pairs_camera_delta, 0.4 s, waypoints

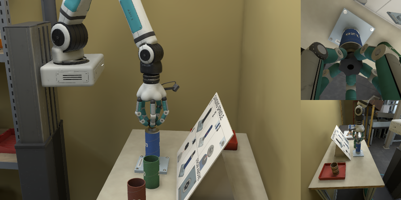R 6 79 1249, 1 96 29, -51 26 -82, 29, tips 0 -24 146, 21 -7 146, 12 18 146, -13 18 146, -23 -7 147. Camera 619, -2 -96 -29

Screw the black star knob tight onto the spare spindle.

position x=+0 y=-1 z=+0 rotation rx=+0.8 ry=+46.3 rz=+13.9 grip=-14 thumb thumb_x=+0 thumb_y=+15 thumb_z=-8 index index_x=-19 index_y=+8 index_z=-11 middle middle_x=-13 middle_y=-16 middle_z=-11 ring ring_x=+12 ring_y=-18 ring_z=-12 little little_x=+24 little_y=+2 little_z=-13
